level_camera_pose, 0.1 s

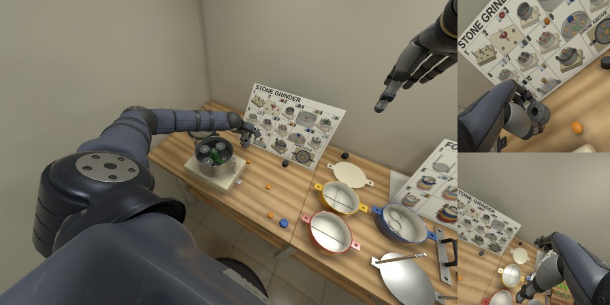R 319 194 308, 0 100 0, 64 0 77, 96, tips 15 -12 123, 21 106 124, 4 106 125, -13 107 122, -28 104 102. L 86 622 567, 1 100 1, -57 1 -82, 25, tips 15 -19 124, 15 -73 125, 6 -44 63, -10 -42 56, -22 -41 51. Base. Head 40 52. Camera 711, 0 78 62, 100 0 0
R580549327500600500564500577096t500500500i500500500m500500500r500500500l500500500 L521656392501600501443501418025t500500500i500500500m500500500r500500500l500500500 B500500500 E500500

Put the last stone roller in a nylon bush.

L521647391501600500443501418010t501482497i502518496l501501501
